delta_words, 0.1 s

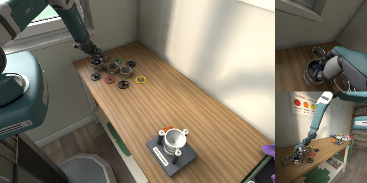R -281 653 921, -20 97 13, 46 -2 89, 14, tips 15 27 124, 15 67 125, 7 43 72. Camera 718, 0 72 69, 100 0 0

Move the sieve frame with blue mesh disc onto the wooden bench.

R left 1 up 2 tipnear 1 ccw 3 tipright 2 open 1t500500500i500500500m500500501
